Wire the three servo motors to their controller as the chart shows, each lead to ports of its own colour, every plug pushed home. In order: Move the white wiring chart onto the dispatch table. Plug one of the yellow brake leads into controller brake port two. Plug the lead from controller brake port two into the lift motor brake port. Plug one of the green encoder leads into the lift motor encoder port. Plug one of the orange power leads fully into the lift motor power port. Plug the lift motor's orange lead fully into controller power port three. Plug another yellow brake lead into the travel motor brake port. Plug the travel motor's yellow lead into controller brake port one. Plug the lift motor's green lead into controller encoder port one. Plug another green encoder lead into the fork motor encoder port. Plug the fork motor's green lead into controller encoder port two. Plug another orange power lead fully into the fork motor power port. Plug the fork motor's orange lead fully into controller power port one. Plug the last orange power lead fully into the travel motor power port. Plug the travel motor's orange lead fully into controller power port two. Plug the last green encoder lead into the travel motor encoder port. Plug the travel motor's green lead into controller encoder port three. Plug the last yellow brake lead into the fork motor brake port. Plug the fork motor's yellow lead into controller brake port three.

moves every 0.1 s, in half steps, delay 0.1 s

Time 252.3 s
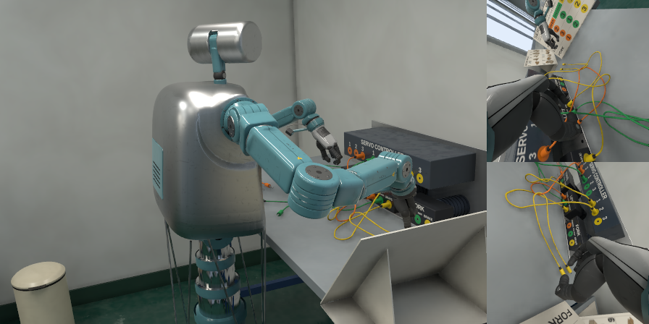C516 R600642556523597490540500592012t517527607i517566608m506544574e528591491 L566630669528595514454500589013t518473607i517434608m507456574e493606723

L448558564497482507500
L461546552496482505500
L473536539498482504500
L486520522500488503500
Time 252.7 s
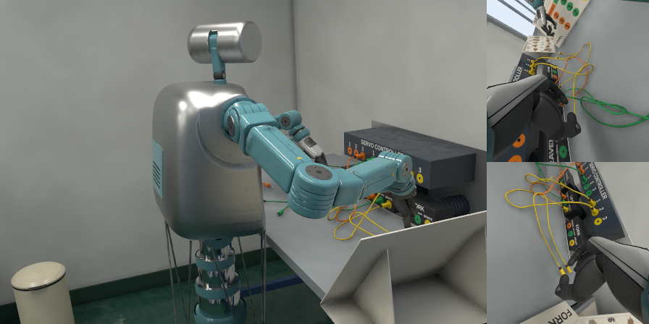C516 R600642556523597490540500592012t517527607i517566608m506544574e528591491 L556641681522596515443500582013t518473607i517434608m507456574e475607730

hold
hold
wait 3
B498503498
B495509495
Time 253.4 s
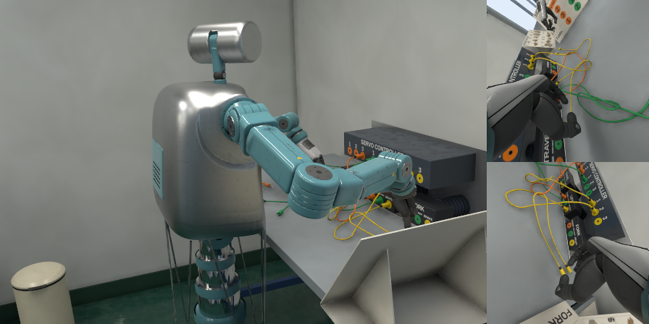C516 R600642556523597490540500592012t517527607i517566608m506544574e528591491 L555643683520597516440500580013t518473607i517434608m507456574e472607731

B492516491
B489523488
B485529485
B482534481
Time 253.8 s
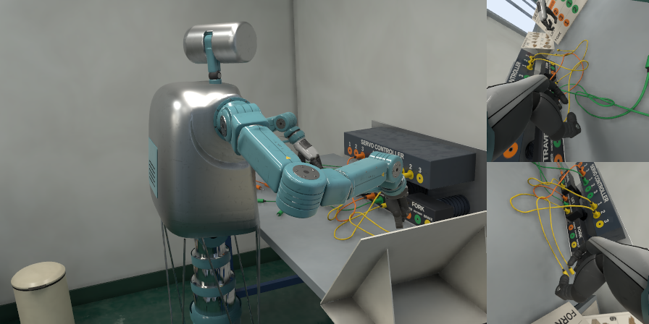C516 R594643557522597490542500591012t517527607i517566608m506544574e520591494 L552643685521597515442500581013t518473607i517434608m507456574e470607736

B480539478
B478544475
B475549473
B473554471
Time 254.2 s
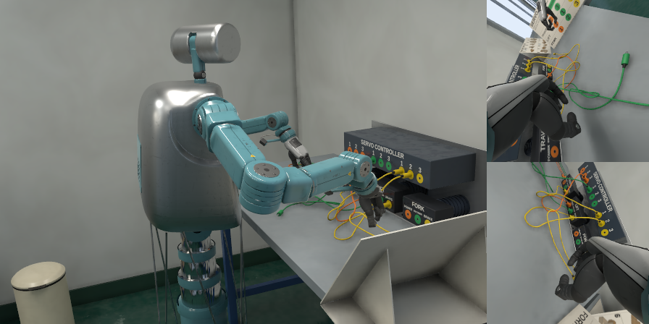C516 R577643562522597488548500588012t517527607i517566608m506544574e499591504 L543643692522597514447500585013t518473607i517434608m507456574e465607748

B472557469
B471560467
B470562466
B469563465
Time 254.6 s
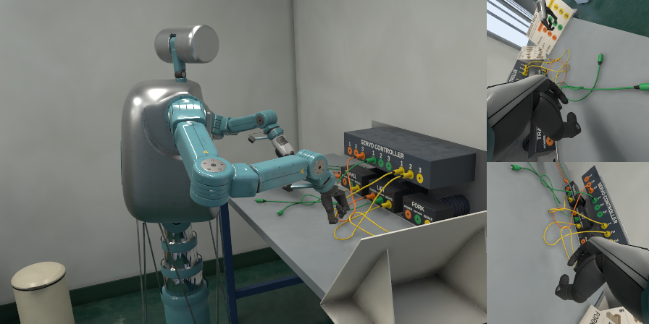C516 R553643571520597486556500583012t517527607i517566608m506544574e470591520 L531643704523597512455500589013t518473607i517434608m507456574e458607767

B469564465
B468564465
B469564465
B469562465
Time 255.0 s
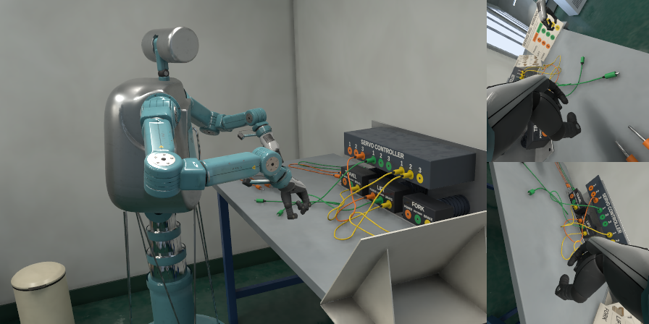C516 R526643584519597484564500576012t517527607i517566608m506544574e439591542 L519643718524597509465500594013t518473607i517434608m507456574e453607789

B470561466
B471558468
B473555470
B475551472
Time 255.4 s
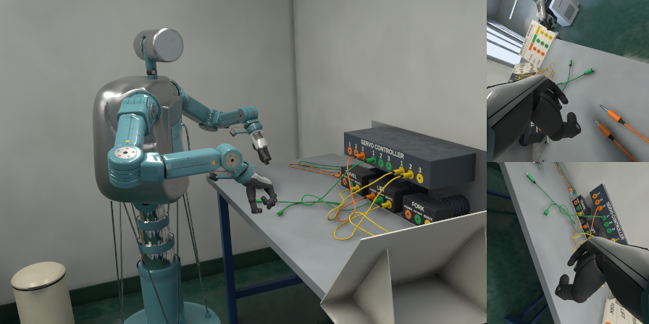C516 R500642601517597482573500569012t517527607i517566608m506544574e405591572 L508643735525597506476500597013t518473607i517434608m507456574e451607814

B477547474
B479542477
B481536480
B484531483
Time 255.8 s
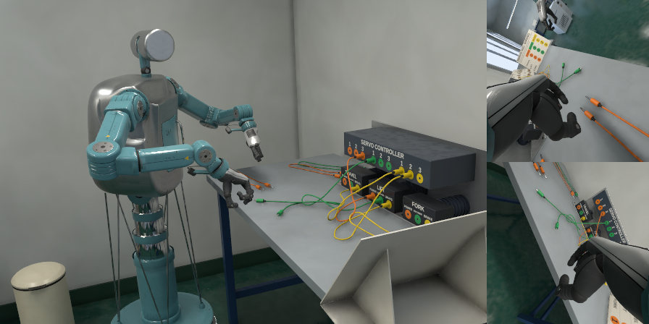C516 R485642612516597481577500563012t517527607i517566608m506544574e391591587 L503643746525597505483500599013t518473607i517434608m507456574e451607826

B487525486
B490519489
B494512493
B497506497
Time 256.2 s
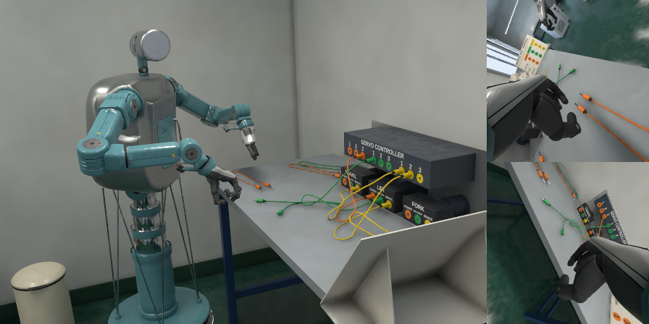C516 R476642620515597480580500560012t517527607i517566608m506544574e381591599 L500643753525597503487500599013t518473607i517434608m507456574e451607836

hold
hold
hold
hold
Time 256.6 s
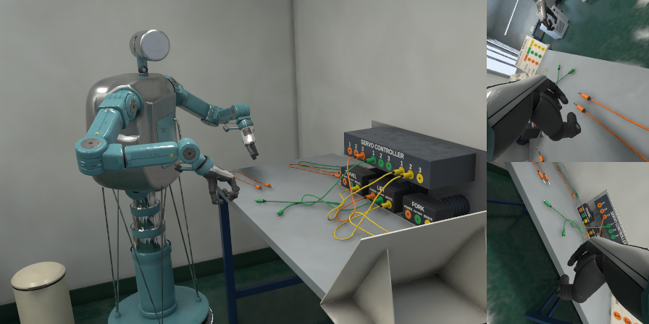C516 R475643621515597480580500559012t517527607i517566608m506544574e380591601 L499643753525597503488500599013t518473607i517434608m507456574e451607837

R522498519498510499500
R545496541495522498500
R565492556493530497500
R571490561492534494500
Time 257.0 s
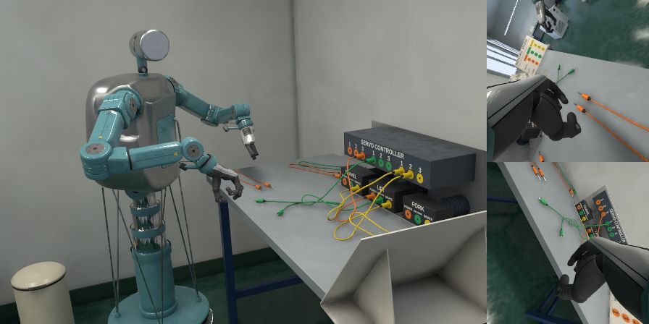C516 R479642625514597478585500553012t517527607i517566608m506544574e384597603 L499643753525597504488500599013t518473607i517434608m507456574e451607837

R573490562492536494500
R569494560491536496500
R568498558490534498500
R565500556490534498500
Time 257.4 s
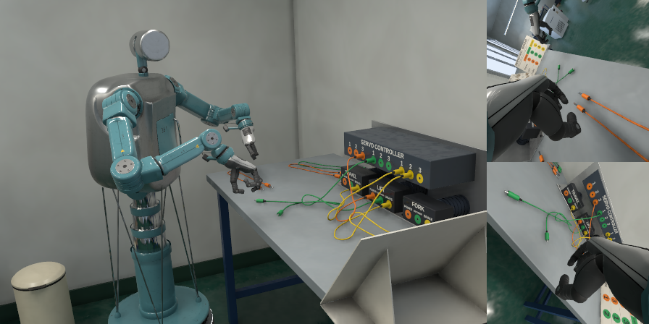C516 R494641637509595469595500530012t517527607i517566608m506544574e404612615 L499643753525597504488500599013t518473607i517434608m507456574e451607837

R560504552490534498500
R555508547490534498500
R551512543490534498500
R546516539491534500500
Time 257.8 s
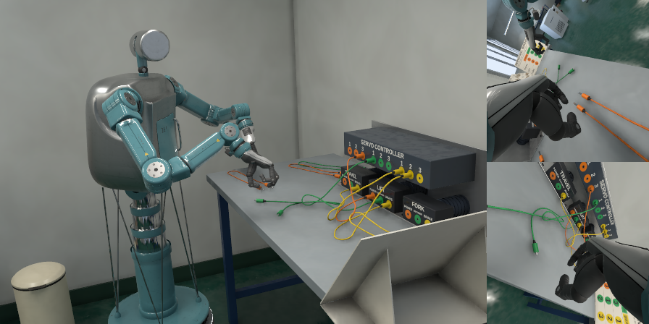C516 R507641648502592462600500505012t517527607i517566608m506544574e422618630 L499643753525597504488500599013t518473607i517434608m507456574e451607837

R540522534491534500500
R534528531491534500500
R528534526490534502500
R522540519490532502500
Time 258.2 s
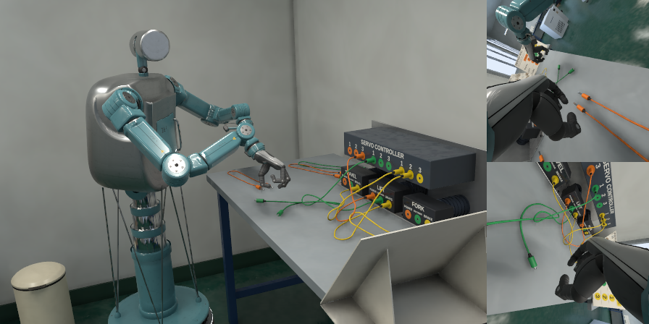C516 R515645655491590457598500480012t517527607i517566608m506544574e434618646 L499643753525597504488500599013t518473607i517434608m507456574e451607837

R513546510493528501500
R507552508495524502500
R503554503496514500500
R500550500
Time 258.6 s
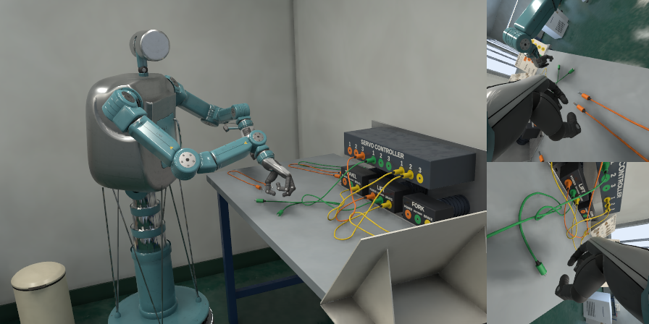C516 R518654658479587455591500459012t517527607i517566608m506544574e440617657 L499643753525597504488500599013t518473607i517434608m507456574e451607837

R498534499500500500500
hold
hold
hold
